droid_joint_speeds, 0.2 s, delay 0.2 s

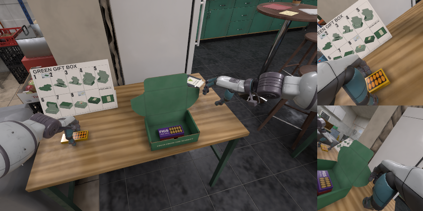R joints 70 70 -70 117 37 -24 39, 690 -238 975, 36 22 -91, 77 47 42, 56, tips 21 19 153, 30 96 155, 6 96 154. L joints 89 60 -98 79 64 -29 31, 794 473 800, 0 0 -100, -100 8 0, 72, tips 21 -12 153, 30 -104 155, 6 -104 154. Torso joints 508. Base. Camera 159 185 1505, 71 -20 -68, -28 -96 -1

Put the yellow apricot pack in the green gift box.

[0.00, 0.00, 0.00, 0.00, 0.00, 0.00, 0.00, 0.52, 0.000, 0.000, 0.000, 0.000, 0.000, 0.000, 0.000, 0.000, 0.000, 0.00, 0.00, 0.00, 0.00, 0.00, 0.00, 0.00, 0.54, 0.000, -0.034, 0.000, 0.000, 0.036, 0.000, 0.000, 0.036, 0.000, 0.000, 0.000, 0.000, 0.00]
